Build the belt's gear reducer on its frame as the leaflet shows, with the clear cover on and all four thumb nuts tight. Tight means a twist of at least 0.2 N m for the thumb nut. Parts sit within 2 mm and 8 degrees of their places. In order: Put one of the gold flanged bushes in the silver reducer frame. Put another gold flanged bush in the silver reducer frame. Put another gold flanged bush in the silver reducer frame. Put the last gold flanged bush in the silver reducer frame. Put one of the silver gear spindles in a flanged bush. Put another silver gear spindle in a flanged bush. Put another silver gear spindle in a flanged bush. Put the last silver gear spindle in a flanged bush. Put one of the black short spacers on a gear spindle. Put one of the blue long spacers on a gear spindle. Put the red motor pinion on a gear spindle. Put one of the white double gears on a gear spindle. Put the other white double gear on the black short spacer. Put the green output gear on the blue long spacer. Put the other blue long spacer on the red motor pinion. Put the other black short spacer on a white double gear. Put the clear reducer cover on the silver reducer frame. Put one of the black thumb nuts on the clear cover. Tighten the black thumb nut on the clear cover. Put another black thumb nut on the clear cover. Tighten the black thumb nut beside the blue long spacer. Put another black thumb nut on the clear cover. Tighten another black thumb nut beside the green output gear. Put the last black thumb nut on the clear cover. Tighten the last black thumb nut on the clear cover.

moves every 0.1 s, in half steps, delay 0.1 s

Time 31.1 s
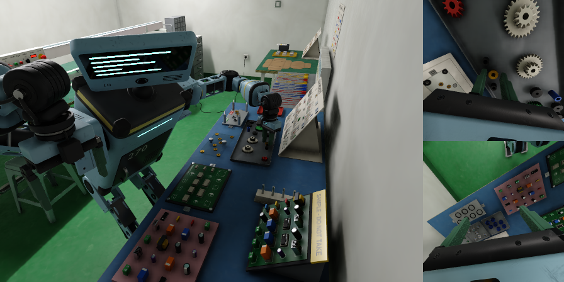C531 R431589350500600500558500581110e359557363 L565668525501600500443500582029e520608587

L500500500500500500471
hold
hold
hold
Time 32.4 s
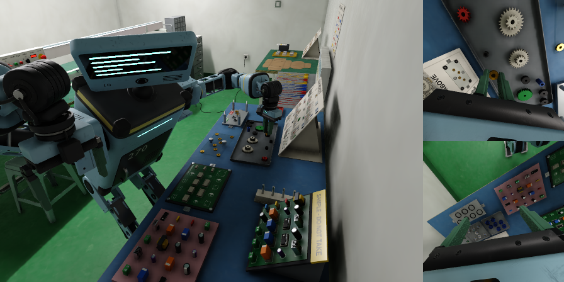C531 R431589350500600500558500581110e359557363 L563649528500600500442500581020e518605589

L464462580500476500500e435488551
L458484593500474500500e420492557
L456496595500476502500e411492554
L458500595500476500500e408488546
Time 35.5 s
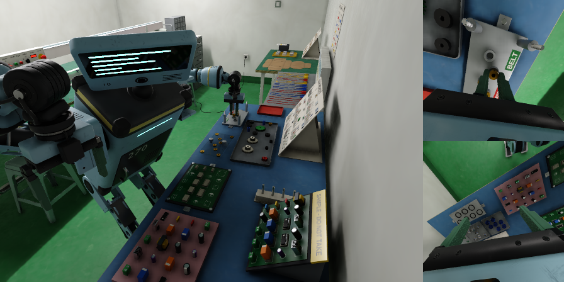C531 R431589350500600500558500581110e358557363 L528664601500600500404500526020e452606609

L500510500
L500508500
hold
hold
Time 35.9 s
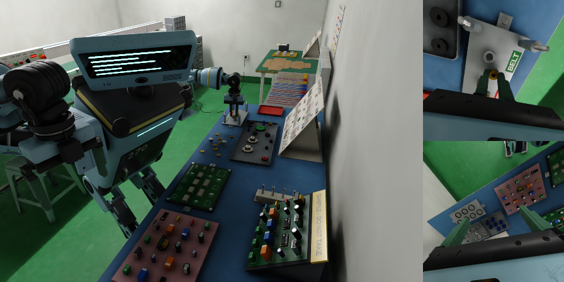C531 R431589350500600500558500581110e358557363 L528666601500600500404500526020e452606609

L500500500500500500515
L500500500500500500508
hold
hold
L500496500
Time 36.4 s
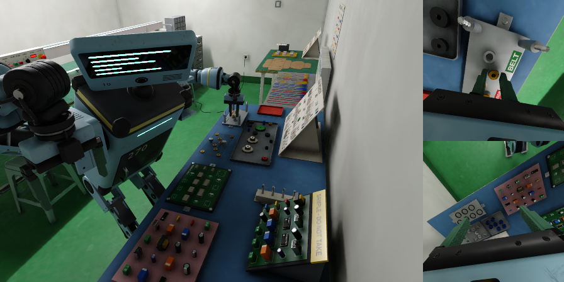C531 R431589350500600500558500581110e358557363 L528666601500600500404500527028e452606609

L500486500
L500466500
L500444500e502490500
L508428495e514490501
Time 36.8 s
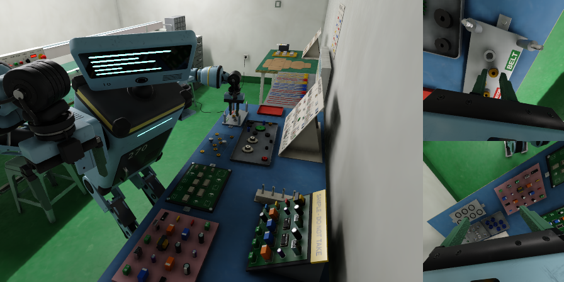C531 R431589350500600500558500581110e358557363 L528660601500600500404500526028e452604609

L525420487498502500500e532484503
L550436475500508500500e559478502
L577470464500512500500e585488501
L592494456500514502500e600500497
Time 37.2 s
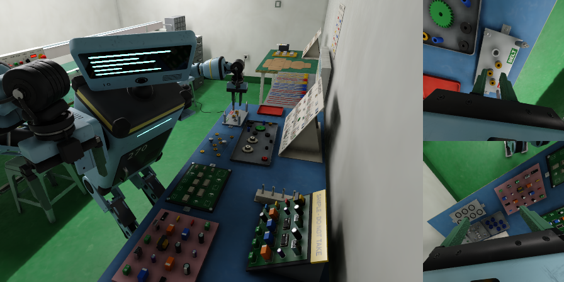C531 R431589350500600500558500581110e359557363 L536646598501600500405500530028e464601610

L596500454500514500500e607496489
L595502452500514500504e599502483
L593500452500514500500e602502475
L596502454502514498500e597504470
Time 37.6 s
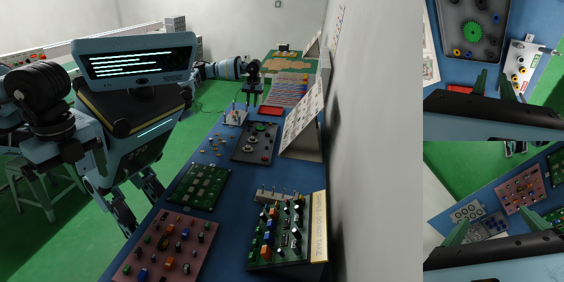C531 R431589350500600500558500581110e359557363 L555646589500600500408500539028e481601608

L594506454502514498497
L580520461500512498500
L557550472500510500500
L533562484
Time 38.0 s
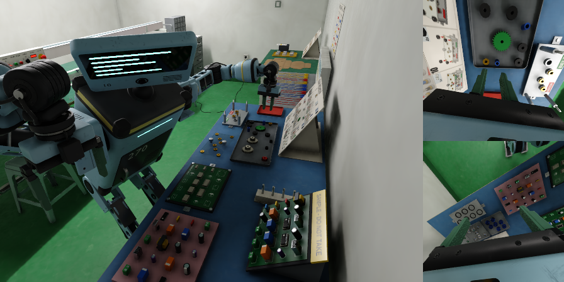C531 R431589350500600500558500581110e359557363 L576649579500600500413500549029e504603599

L513556495
L502540500
L498524502
L498512502
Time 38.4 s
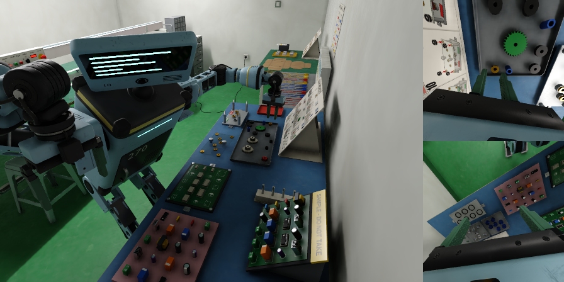C531 R431589350500600500558500581110e359557363 L579660577499600500413499550029e505603598

L500504500
hold
hold
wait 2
L498506502
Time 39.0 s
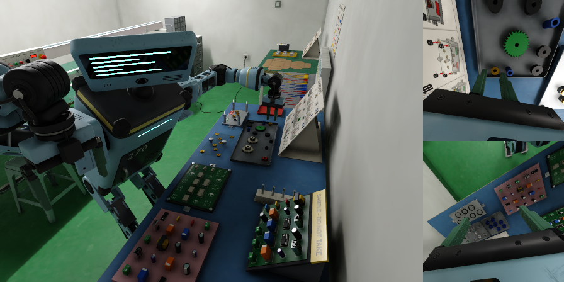C531 R431589350500600500558500581110e359557363 L579661577500600500413500550029e505603598

L498514502
L498524502
L500528502
L500524502
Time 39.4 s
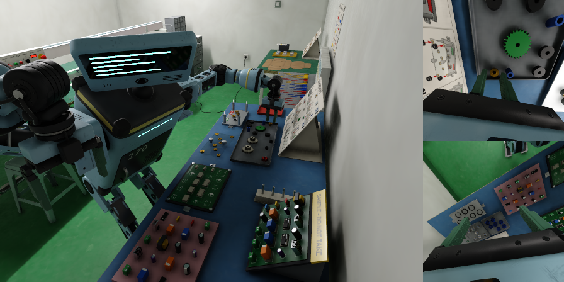C531 R431589350500600500558500581110e359557363 L579665578500600500413500550029e505603598

L500518500
L500510500
hold
hold
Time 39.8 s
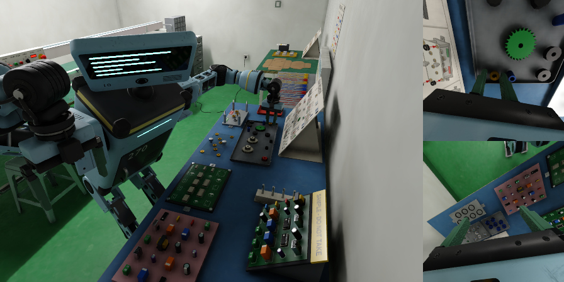C531 R431589350500600500558500581110e359557363 L579668578500600500413500550029e505603598

L500500500500500500471
hold
hold
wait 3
L500488500
